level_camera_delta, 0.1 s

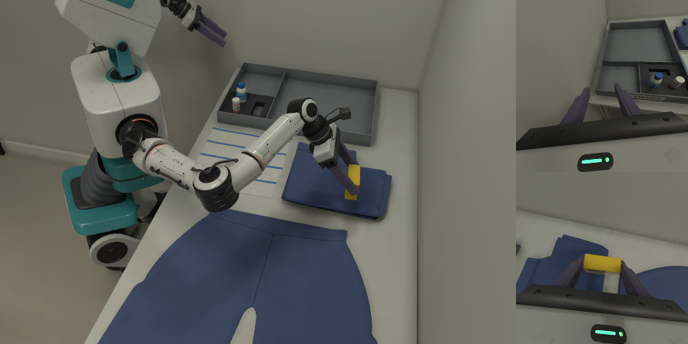R 267 874 895, 59 80 -11, -18 0 -98, 78. L -131 836 1621, 77 64 1, 0 1 -100, 60. Base. Camera 1009, 0 69 73, 100 -1 0

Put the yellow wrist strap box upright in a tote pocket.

R484498545500500501496 L500500500500500500500 B500500500
